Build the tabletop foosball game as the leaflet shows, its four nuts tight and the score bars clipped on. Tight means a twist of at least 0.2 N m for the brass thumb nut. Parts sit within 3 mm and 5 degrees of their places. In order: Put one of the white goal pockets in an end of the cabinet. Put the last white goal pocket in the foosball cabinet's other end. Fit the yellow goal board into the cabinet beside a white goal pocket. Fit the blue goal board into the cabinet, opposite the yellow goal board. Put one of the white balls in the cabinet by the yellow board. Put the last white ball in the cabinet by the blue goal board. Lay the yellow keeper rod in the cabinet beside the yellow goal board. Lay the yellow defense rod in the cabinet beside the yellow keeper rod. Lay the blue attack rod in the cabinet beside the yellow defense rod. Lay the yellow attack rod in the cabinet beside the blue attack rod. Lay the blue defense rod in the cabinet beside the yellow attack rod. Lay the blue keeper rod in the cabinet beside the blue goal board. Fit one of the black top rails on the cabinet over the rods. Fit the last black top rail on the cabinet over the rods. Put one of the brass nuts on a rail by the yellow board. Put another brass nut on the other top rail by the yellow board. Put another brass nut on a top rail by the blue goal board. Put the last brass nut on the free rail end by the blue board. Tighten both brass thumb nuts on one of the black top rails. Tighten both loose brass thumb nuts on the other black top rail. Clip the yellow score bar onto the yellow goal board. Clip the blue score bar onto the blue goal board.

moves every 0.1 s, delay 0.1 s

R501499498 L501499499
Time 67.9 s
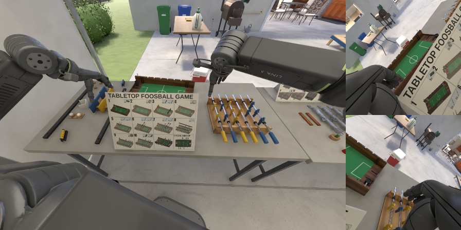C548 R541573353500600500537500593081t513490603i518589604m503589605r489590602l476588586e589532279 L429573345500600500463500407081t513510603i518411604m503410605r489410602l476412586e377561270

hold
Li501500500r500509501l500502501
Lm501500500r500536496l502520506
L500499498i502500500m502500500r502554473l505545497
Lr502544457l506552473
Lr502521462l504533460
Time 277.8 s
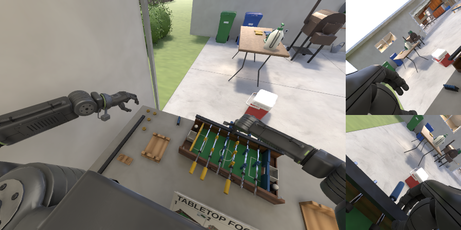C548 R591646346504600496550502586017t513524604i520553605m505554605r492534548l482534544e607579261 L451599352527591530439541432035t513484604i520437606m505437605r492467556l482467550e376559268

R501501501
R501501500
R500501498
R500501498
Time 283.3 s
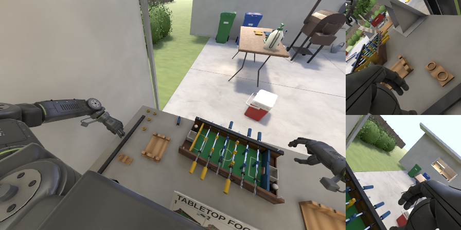C548 R614603293504594535509465593038t512514605i520564605m505565605r492534556l482533550e620552184 L420645341500600500407500538035t513484604i520437606m505437605r492467556l482467550e386558295

R511487480
hold
hold
hold
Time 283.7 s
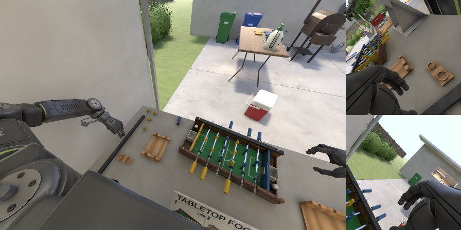C548 R618597285501591541502459591038t512514605i520564605m505565605r492534556l482533550e615545175 L420645341500600500407500538035t513484604i520437606m505437605r492467556l482467550e386558295

hold
hold
L498515498500501500500
L497531498
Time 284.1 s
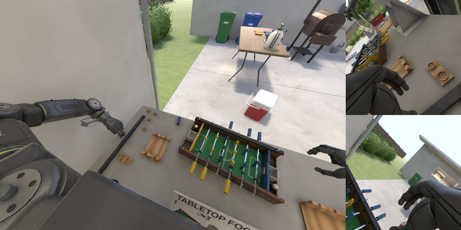C548 R618597285501591541502459591038t512514605i520564605m505565605r492534556l482533550e614544175 L420645341500600500407500538035t513484604i520437606m505437605r492467556l482467550e386558295

L496547497
L495553498501501500500e518527521
L496549498e517528517
L498540498e514526511
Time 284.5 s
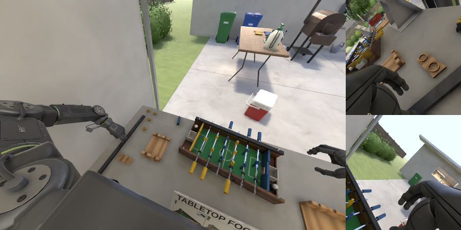C548 R618597285501591541502459591038t512514605i520564605m505565605r492534556l482533550e614544175 L419659341500600499408501539035t513484604i520437606m505437605r492467556l482467550e391563301

L499524499e509517506
L500512499
hold
hold
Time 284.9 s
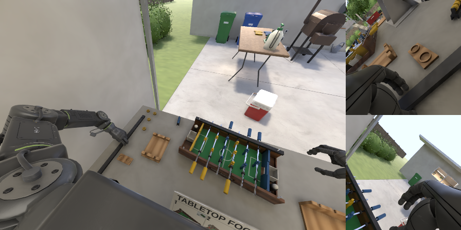C548 R618597285501591541502459591038t512514605i520564605m505565605r492534556l482533550e614544175 L419668341500600500408500539035t513484604i520437606m505437605r492467556l482467550e395570304

hold
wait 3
L499498499
hold
hold
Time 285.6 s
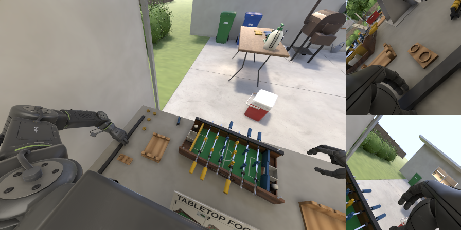C548 R618597285501591541502459591038t512514605i520564605m505565605r492534556l482533550e614544175 L419668341500600500408500539035t513484604i520437606m505437605r492467556l482467550e395570304

L500499500
hold
hold
hold
Lt500495500i500506500m500505500
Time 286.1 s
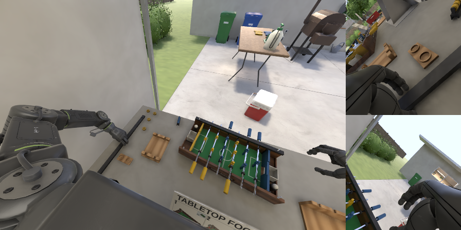C548 R618597285501591541502459591038t512514605i520564605m505565605r492534556l482533550e614544175 L419667341500600500408500539035t513484604i520437606m505437605r492467556l482467550e395570304

hold
Lt500495500i500506500m500505500
Lt500496500i500507500m500505500
Lt500496500i500506500m500505500
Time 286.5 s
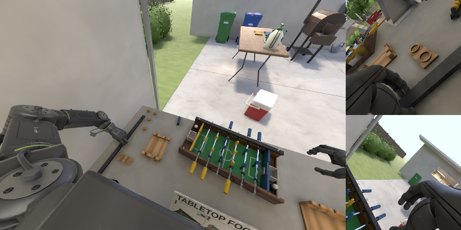C548 R618597285501591541502459591038t512514605i520564605m505565605r492534556l482533550e614544175 L419667341500600500408500539024t513479604i520443606m505442605r492467556l482467550e395570304

Lt500496500i500502499m500505500
Lt500501500m500505500
Lt500497499i499504499m500501499
Lt501490497i499508498m500503498r500499498l500500499
